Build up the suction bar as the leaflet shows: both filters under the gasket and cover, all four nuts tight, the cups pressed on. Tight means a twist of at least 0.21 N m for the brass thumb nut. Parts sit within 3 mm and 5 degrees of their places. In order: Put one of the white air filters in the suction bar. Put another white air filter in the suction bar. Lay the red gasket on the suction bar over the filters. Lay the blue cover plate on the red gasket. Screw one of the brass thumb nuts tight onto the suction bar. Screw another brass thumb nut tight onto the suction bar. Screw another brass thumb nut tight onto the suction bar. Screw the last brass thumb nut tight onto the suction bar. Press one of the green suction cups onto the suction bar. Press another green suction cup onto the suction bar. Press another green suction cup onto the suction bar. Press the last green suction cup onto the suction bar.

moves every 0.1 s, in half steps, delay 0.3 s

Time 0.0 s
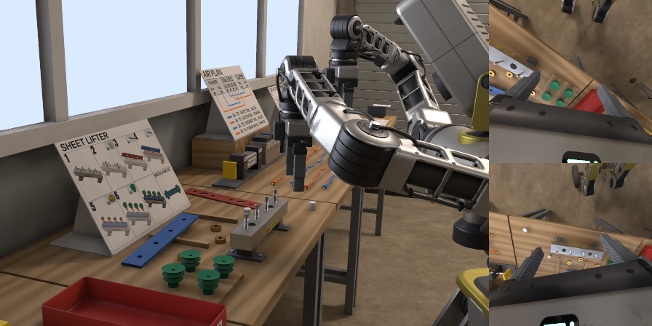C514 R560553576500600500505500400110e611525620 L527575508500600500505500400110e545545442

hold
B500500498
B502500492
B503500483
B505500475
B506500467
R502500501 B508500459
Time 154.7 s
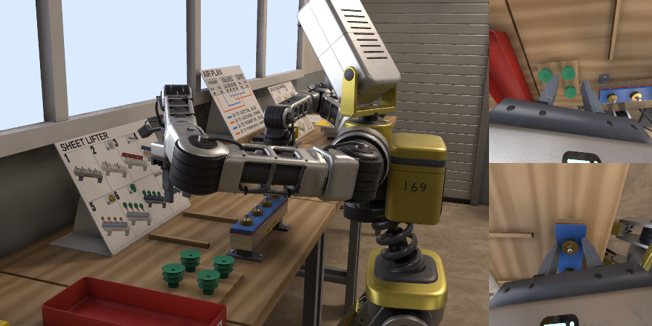C514 R523611602501600500600499490043e559551664 L465592529500600500563500578043e483555462

R500500500500408500500
R500498500500390500500
R499498502499388502500e502502501
R499500502499386502500e504500502
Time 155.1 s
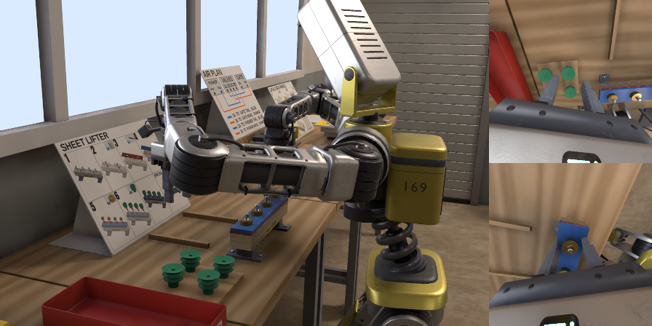C514 R523611602501600500599499517043e558551664 L465592529500600500563500578043e483555462

R500500500500386500500e500502500
R500500500500386500500e500506500
R500498500500386500500e502504501
R502500501500386500500e502504501
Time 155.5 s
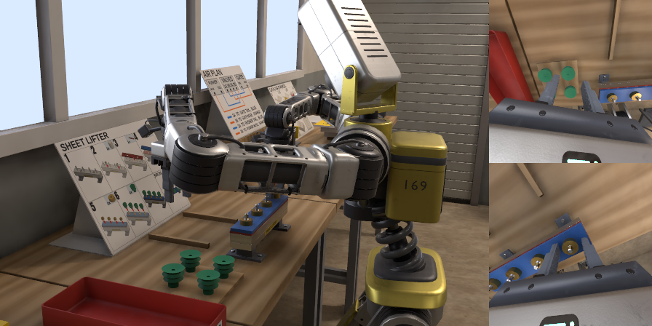C514 R523611602500600500551500586043e558552664 L466592529500600500563500578043e483555461

R500500500500386500500e500506500
R500500500500386500500e500506500
R500500500500386500500e502504501
R500500500500386500500e502504501
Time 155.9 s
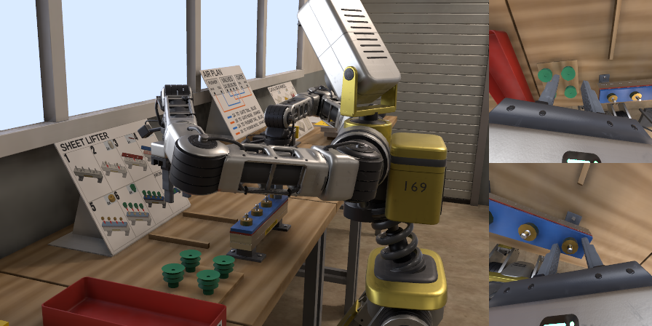C514 R523611602500600500467500594043e559553664 L465592529500600500563500578043e483555462

R500500500500386500500e500504500
R500500500500386500500e500504500
R500500500500386500500e501506503
R500500500500386500500e500506500
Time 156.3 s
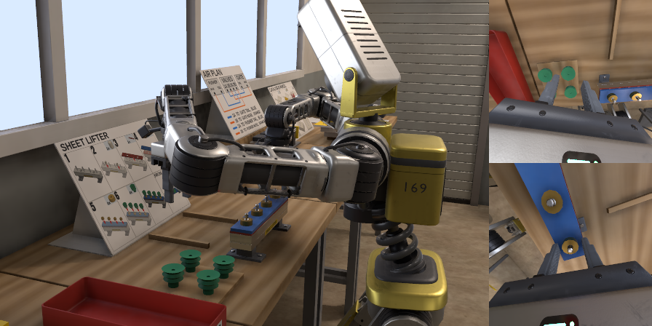C514 R523611602499600500406499535043e559554665 L465592529500600500563500578043e483555462

R500500500500386500500e500504500
R500500500500386500500e498504499
R499500497500388500500e497504501
R500502500500386500500e498504499
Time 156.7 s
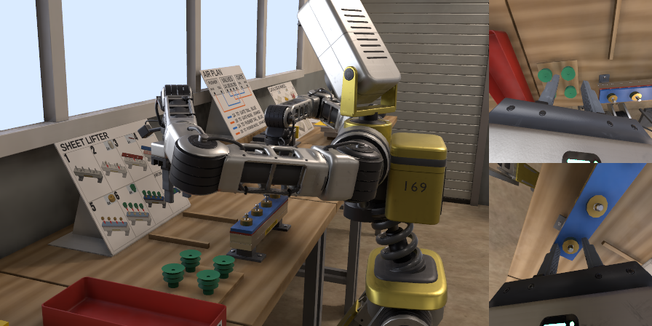C514 R523611602499600500408499461043e559555665 L465592529500600500563500578043e483555462

R500500500500386500500e500504500
R500498500500386500500e498504499
R500498500500394500473e498504499
R500500500500434500500
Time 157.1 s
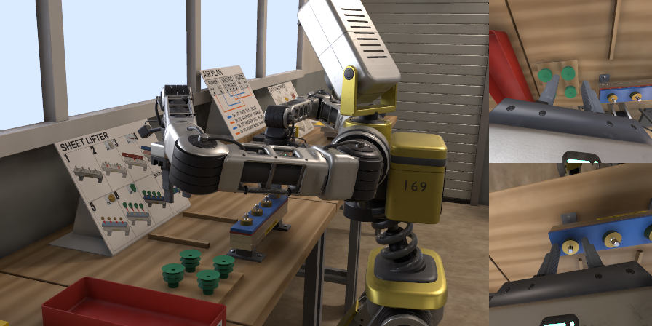C514 R523611602500600499482499402043e559557665 L465592529500600500563500578043e483555461

hold
hold
hold
hold
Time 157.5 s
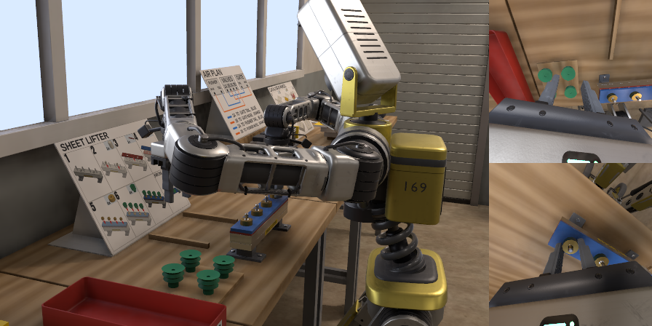C514 R523611602500600499541499409029e558557665 L465592529500600500563500578043e483555462

R500502500500548500500
R500502500500596500500
R500502500500614500500e502494501
R500502500500616500500e502492501
R500502500500614500500e500494500
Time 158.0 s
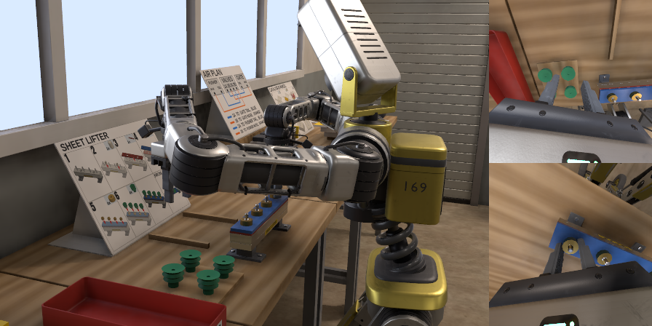C514 R523611602500600499528499404028e558557665 L465592529500600500563500578043e483555462

R500502500500614500500e500496500
R500502500500614500500e500498500
R500502500500614500500e500498500
R500502500500614500500e498496499
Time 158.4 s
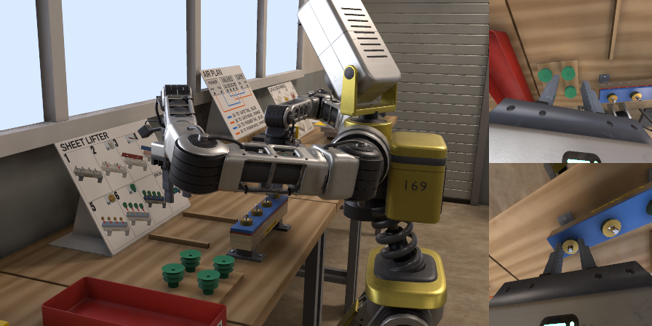C514 R523611602499600499445499417028e559556665 L465592529500600500563500578043e483555461

R500502500500614500500e498496499
R500502500500614500500e500496500
R500502500498614499500e501496498
R500502500500614500500e498496499
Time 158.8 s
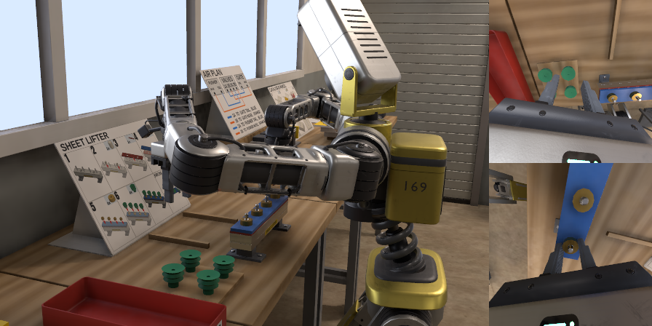C514 R523611602499600500400499499028e558555665 L465592529500600500563500578043e483555462

R499502502500616500500e498496499
R499502502500614500500e498496499
R497502501500614500500e498496499
R497502501500614500500e499496497
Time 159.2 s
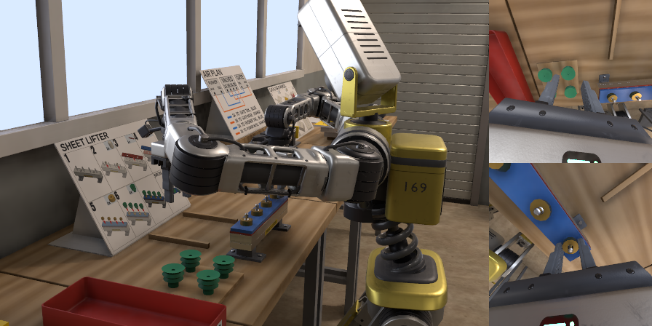C514 R523611602500600500435499576028e558554664 L465592529500600500563500578043e483555462

R499502502500614500500e501496498
R500502500500614500500e500496500
R500502500500616500500e499494497
R500502500500614500500
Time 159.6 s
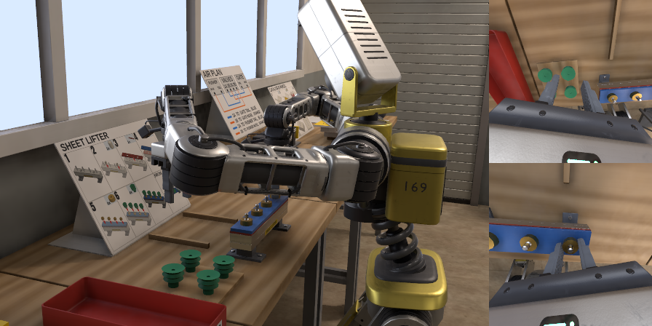C514 R523611602500600500517500599028e558553664 L466592529500600500563500578043e483555462

R500502500500614500500
R500502500500614500500
R500502500500606500500e500494500
R500502500500566500500e501492498
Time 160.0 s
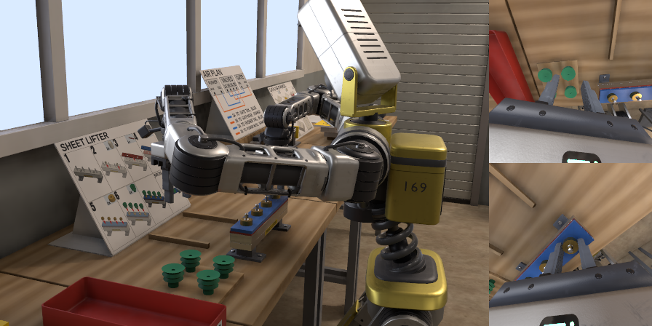C514 R523611602500600500586500550028e558552664 L465592529500600500563500578043e483555462

hold
R500502500500504500500
hold
hold
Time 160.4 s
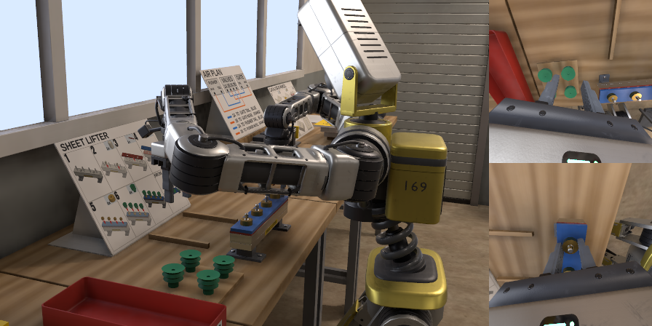C514 R523611602500600500600500492028e559551664 L465592529500600500563500578043e483555462

R500502500500498500515
hold
hold
R500500500500500500500
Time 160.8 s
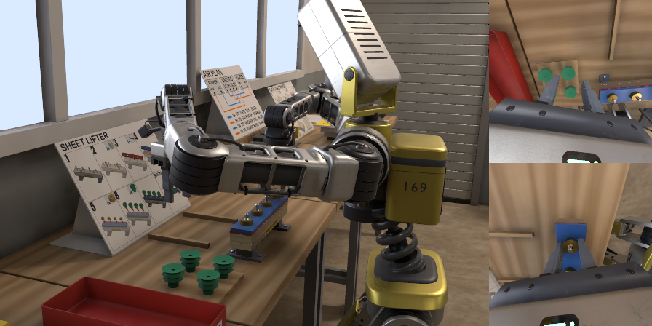C514 R523611602500600500599500490028e559551664 L465592529500600500563500578043e483555462

R500500500500492500500
R500500500500452500500
R499500502500408500500
R499500502500390500500
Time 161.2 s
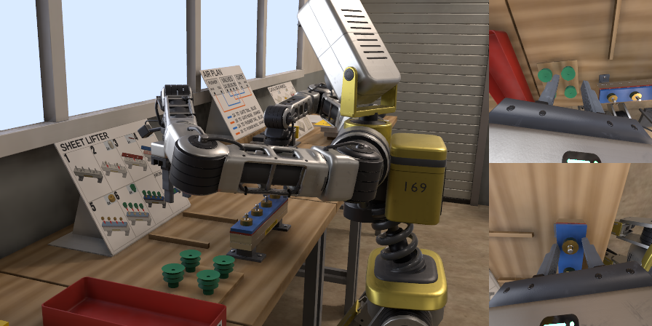C514 R523612602500600500600500490043e559551664 L465592529500600500563500578043e483555462

R500500500500386500500e498500499
R500500500500386500500e498498499
R500500500500386500500e498502499
R500500500500386500500e500504500
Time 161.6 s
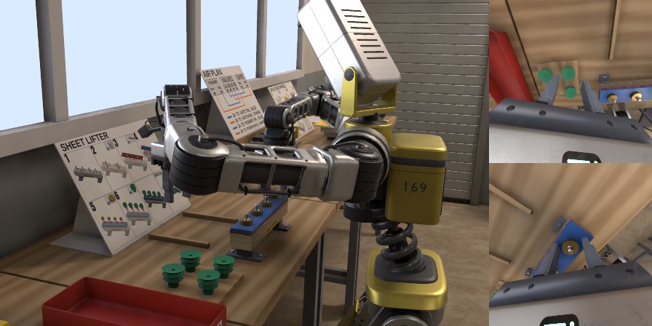C514 R523612602501600500583499556043e558553664 L465592529500600500563500578043e483555462

R500500500500386500500e500506500
R501500498500386500500e499506502
R501500498500386500500e501504503
R500500500500386500500e501504503
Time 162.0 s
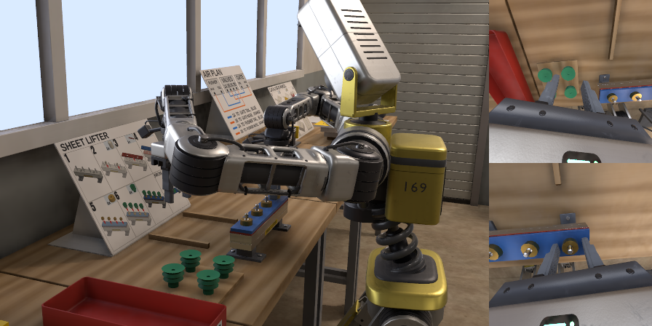C514 R523612602500600501510499599043e558553664 L465592529500600500563500578043e483555462

R500500500500386500500e501506503
R500500500500386500500e502504501
R500500500500386500500e504504502
R498500499500388500500e501504503
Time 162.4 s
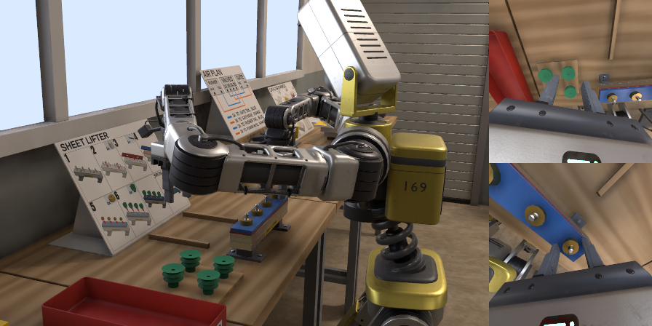C514 R523611602500600501430499572043e558554664 L465592529500600500563500578043e483555462

R500500500500388500500e500504500
R500500500500386500500e502504501
R500500500500386500500e502506501
R500500500500386500500e500504500
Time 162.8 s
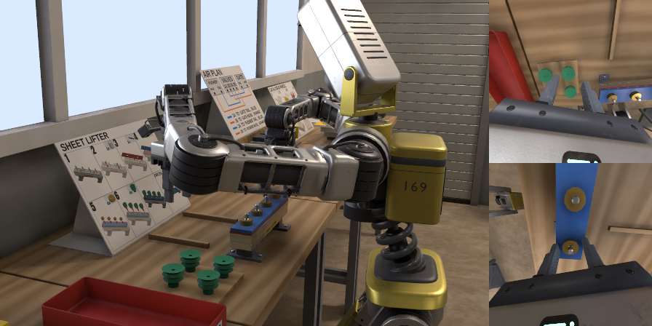C514 R523612602499600500400499494043e558555665 L465592529500600500563500578043e483555462

R500502500500386500500e500504500
R500500500500386500500e498504499
R500500500500386500500e498504499
R500500500500386500500e498504499
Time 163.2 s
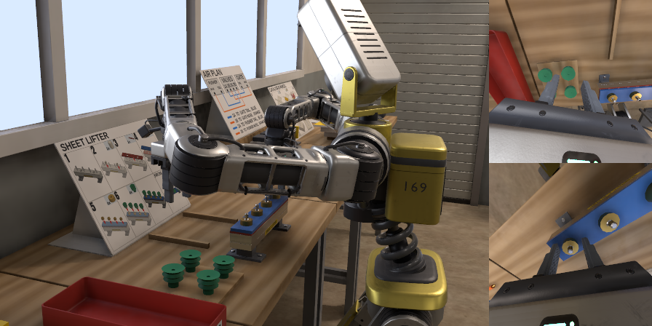C514 R523612602499600500441499419043e558556665 L465592529500600500563500578043e483555462

R500500500501394498472e497504501
R500500500501434498500
R499500502500478500500
R500500500
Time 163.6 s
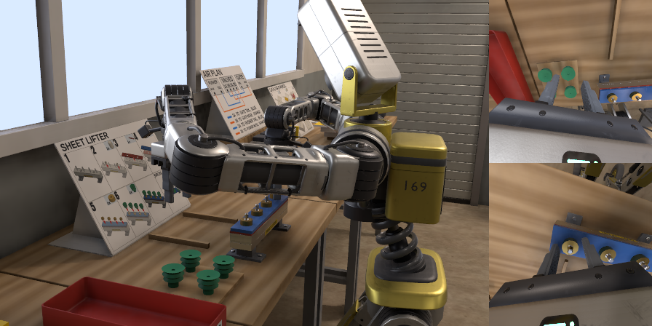C514 R523612601500600499513499401043e558557665 L465592529500600500563500578043e483555462

hold
R500500500500500500500
hold
hold
R500500500500548500500
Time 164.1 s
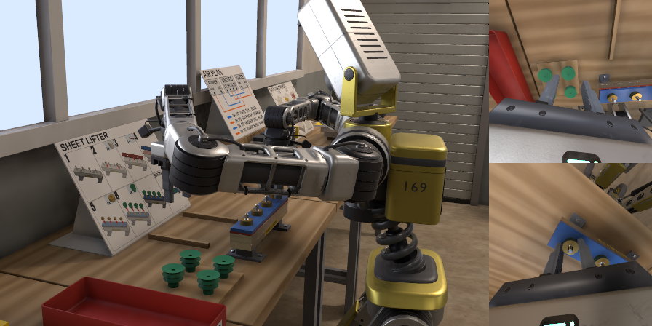C514 R523612602500600499541499409028e558557665 L465592529500600500563500578043e483555462

R498500499500596500500
R498500499500612500500
R498500499500614500500e502492501
R498500499500614500500e502488501
R500500500500614500500e502494501
